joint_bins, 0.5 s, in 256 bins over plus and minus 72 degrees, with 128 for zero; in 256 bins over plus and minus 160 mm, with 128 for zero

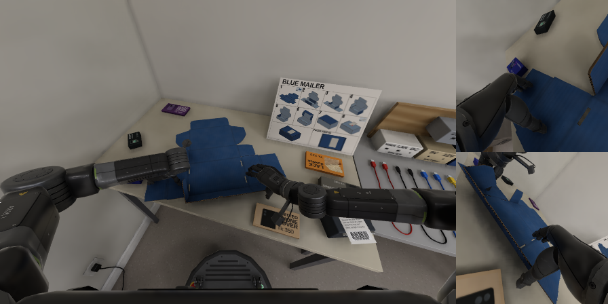R joints 64 59 -105 127 -11 -38 78, 383 -120 853, 33 17 -93, 71 60 36, 96, tips 15 -13 123, 21 106 124, 4 106 125, -13 107 122, -28 105 102. L joints 62 40 -88 104 39 -108 139, 426 257 815, 1 1 -100, -27 -96 -2, 94, tips 14 8 124, 21 -100 126, 4 -102 124, -12 -101 122, -28 -101 104. Torso joints 323. Base. Head 0 49. Camera 77 -2 1411, 65 0 -76, 0 -100 0

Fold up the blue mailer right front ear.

136 125 128 123 139 131 124 255 128 128 128 128 128 128 128 128 128 128 128 128 128 128 128 128 128 128 128 128 128 128 208 128 129 128 128 128 128 128 128 128 128 128 128 128 128 128 128 128 128 128 128 128
